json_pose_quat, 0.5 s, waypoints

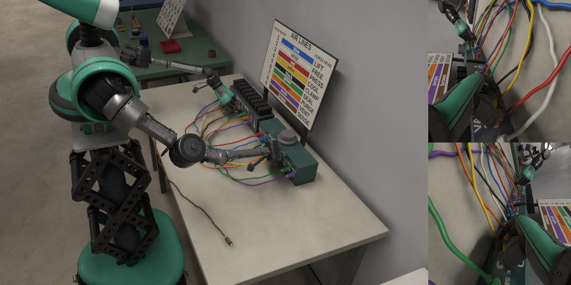R 622 -220 38, 54 7 -84, -4 100 5, 0, tips 17 36 107, 18 56 108, 7 45 64, -10 42 57, -21 42 52. L 607 212 36, 51 6 -86, -1 100 6, 0, tips 19 -36 107, 20 -55 109, 6 -45 63, -10 -43 56, -22 -42 51. Base. Camera 6 -1169 982, 27 74 -61, 94 -35 0
{"right": {"position": [0.622, -0.220, 0.038], "rotation": [0.282, -0.014, 0.959, 0.030], "gripper": 0.000, "thumb": [0.017, 0.036, 0.107], "index": [0.018, 0.056, 0.108], "middle": [0.007, 0.045, 0.064], "ring": [-0.010, 0.042, 0.057], "little": [-0.021, 0.042, 0.052]}, "left": {"position": [0.607, 0.212, 0.036], "rotation": [0.267, 0.001, 0.963, 0.033], "gripper": 0.000, "thumb": [0.019, -0.036, 0.107], "index": [0.020, -0.055, 0.109], "middle": [0.006, -0.045, 0.063], "ring": [-0.010, -0.043, 0.056], "little": [-0.022, -0.042, 0.051]}, "base": [0.000, 0.000, 0.000]}

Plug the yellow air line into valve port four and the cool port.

{"right": {"rotation": [0.280, -0.013, 0.959, 0.031], "thumb": [0.018, 0.041, 0.104], "index": [0.019, 0.051, 0.106], "middle": [0.007, 0.045, 0.063], "ring": [-0.010, 0.043, 0.057], "little": [-0.021, 0.042, 0.051]}, "left": {"position": [0.606, 0.212, 0.036], "rotation": [0.268, 0.007, 0.963, 0.031], "thumb": [0.019, -0.042, 0.104], "index": [0.020, -0.050, 0.106], "middle": [0.006, -0.045, 0.064], "little": [-0.021, -0.042, 0.051]}}
